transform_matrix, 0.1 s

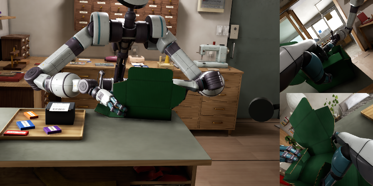R 673 -126 903, 22 90 -37, 97 -24 -2, 119, tips 20 -45 129, 30 159 131, 5 160 132. L 720 64 938, -14 -54 -83, 21 81 -56, 55, tips 20 -20 153, 30 -95 154, 6 -96 155. Base. Camera 2174 -510 1361, -93 27 -24, 27 96 6
right matrix: 0.108 0.970 0.218 0.673 0.357 -0.242 0.902 -0.126 0.928 -0.020 -0.372 0.903; gripper: 0.119; thumb: 0.020 -0.045 0.129; index: 0.030 0.159 0.131; middle: 0.005 0.160 0.132
left matrix: -0.969 0.206 -0.135 0.720 0.246 0.806 -0.539 0.064 -0.002 -0.556 -0.831 0.938; gripper: 0.055; thumb: 0.020 -0.020 0.153; index: 0.030 -0.095 0.154; middle: 0.006 -0.096 0.155
base: 0.000 0.000 0.000

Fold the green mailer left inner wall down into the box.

right matrix: 0.112 0.968 0.225 0.675 0.358 -0.250 0.900 -0.124 0.927 -0.020 -0.375 0.902; thumb: 0.023 -0.044 0.130; index: 0.030 0.160 0.131
left matrix: -0.969 0.204 -0.138 0.720 0.247 0.805 -0.539 0.062 0.001 -0.557 -0.831 0.936; gripper: 0.038; thumb: 0.022 -0.028 0.153; index: 0.030 -0.092 0.154; middle: 0.006 -0.094 0.155
